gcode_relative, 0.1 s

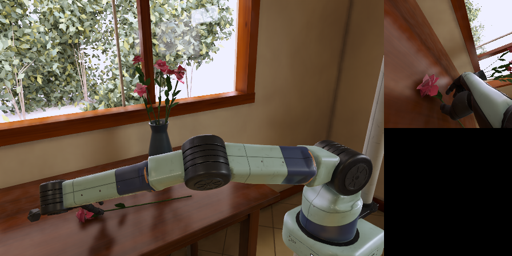R 567 -443 40, -49 -13 -86, -21 -94 26, 12, tips 15 27 125, 15 66 125, 7 44 75, -10 40 66, -21 39 60. Camera 659 325 550, -48 -82 -32, -86 51 -2

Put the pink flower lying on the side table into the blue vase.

G91 G1 X0.2 Y-0.8 Z-2.2 A0.0 B0.0 C-0.3 S11.8
